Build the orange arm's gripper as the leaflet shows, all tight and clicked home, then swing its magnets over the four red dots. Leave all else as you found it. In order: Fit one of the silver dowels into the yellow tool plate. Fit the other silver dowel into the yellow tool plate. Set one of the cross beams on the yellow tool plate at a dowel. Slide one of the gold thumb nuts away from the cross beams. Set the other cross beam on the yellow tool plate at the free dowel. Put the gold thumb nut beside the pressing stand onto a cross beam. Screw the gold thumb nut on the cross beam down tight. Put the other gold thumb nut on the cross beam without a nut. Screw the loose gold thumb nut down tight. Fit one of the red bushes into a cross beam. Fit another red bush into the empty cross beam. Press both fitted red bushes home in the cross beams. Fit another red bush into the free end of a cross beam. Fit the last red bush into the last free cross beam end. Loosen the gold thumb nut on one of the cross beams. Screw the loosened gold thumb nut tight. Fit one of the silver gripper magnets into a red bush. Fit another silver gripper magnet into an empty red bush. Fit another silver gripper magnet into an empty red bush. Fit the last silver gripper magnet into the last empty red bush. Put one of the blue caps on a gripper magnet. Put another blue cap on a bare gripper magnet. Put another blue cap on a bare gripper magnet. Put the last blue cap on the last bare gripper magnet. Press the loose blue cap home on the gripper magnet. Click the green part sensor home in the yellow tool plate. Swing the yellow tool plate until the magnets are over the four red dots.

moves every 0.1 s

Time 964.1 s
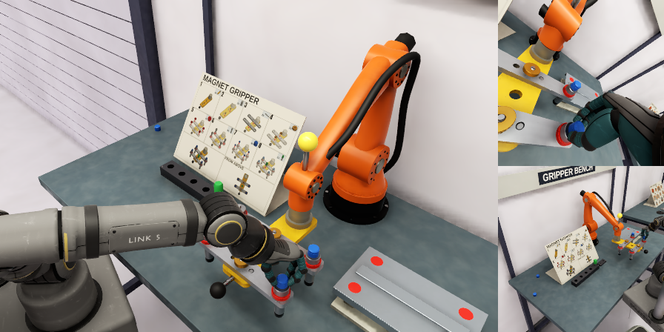C536 R520646367502600497596498529014t512525604i518552605m503552605e421590334

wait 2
R501501501t501514496i499493498m501492497
Rt501518494i499491497m501491496
R501502501
R500503500t501516495i500493498
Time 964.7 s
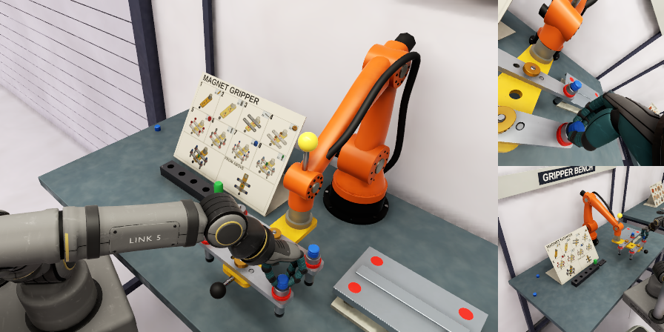C536 R520647367502600497596498529013t512526604i518551605m503551605e421590334

Rt500513496i500495498m500492497
R500503499
R500504500t501515495i499494498
R500505500t501517495i499493498m501491497
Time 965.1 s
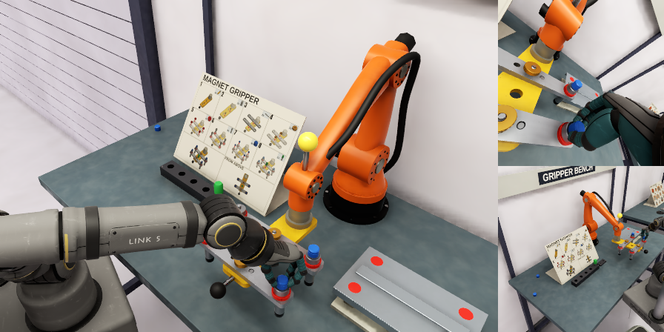C536 R520647367503600497596498529013t512526604i518551605m503551605e421590334

Rt501519493i499492497m501490496
R501505500500500500500
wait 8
R501503499
R501502499
R501501500
R501500500
R501499500
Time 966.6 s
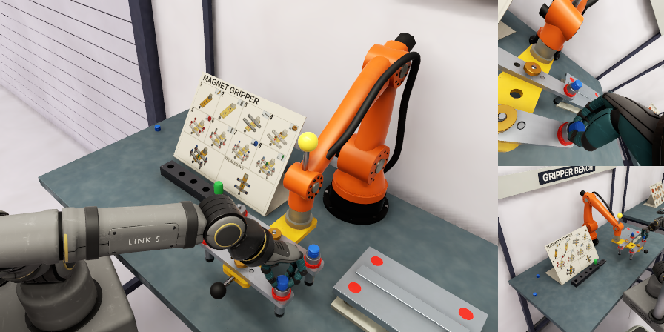C536 R520647367503600497596498529012t512526604i517551604m503551605e421590334

R501498500
Rt501515495i500494498m501491496
R500498500t501512497i500495499m501492497
R500498501
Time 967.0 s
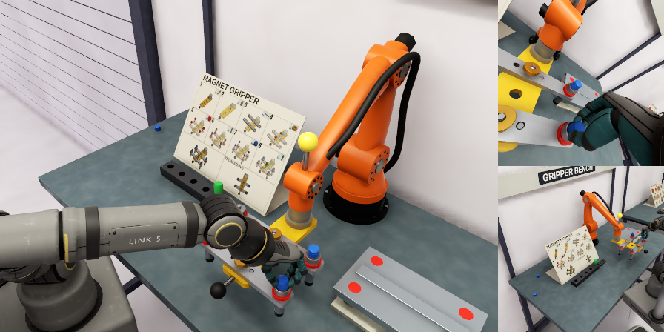C536 R520647367503600497596498529013t513526604i518551605m503551605e421590334

Rt500514495i500494498m501491496
Rt500513496i500495498m501492496
R500499501t500515495i500494498m501491496
Rt500517495i499493498
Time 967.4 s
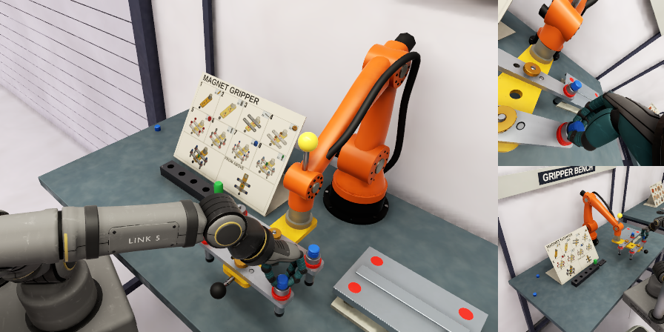C536 R520647367503600497596498529013t513526604i518551605m504551605e421590334

Rt501519493i499492497m500490495
hold
hold
hold
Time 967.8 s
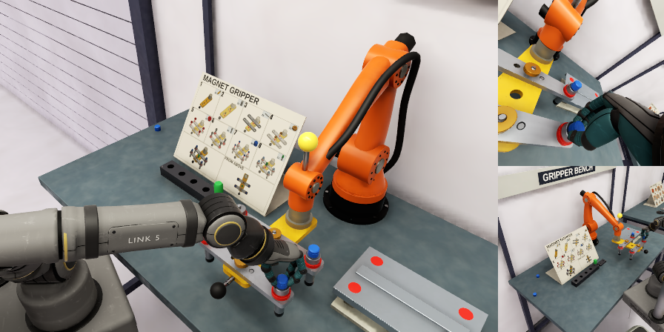C536 R520647367503600497596498529012t513526604i518551605m503551605e421590334

R501500500
R501501500
R501502500t500515495i500493498m501490496
R501502500t500516494i500492497
